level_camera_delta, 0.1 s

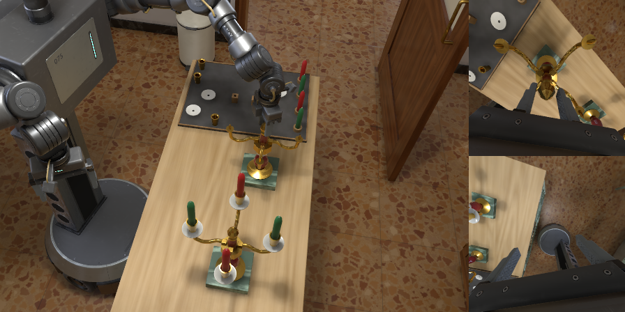R -364 960 629, 0 100 0, -94 0 -34, 110. L 138 1122 984, 0 100 0, 34 0 -94, 40. Base. Camera 2200, 3 79 61, 100 -4 0

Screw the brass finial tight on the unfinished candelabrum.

R500500501500500500500 L500500501500494500506 B500500500
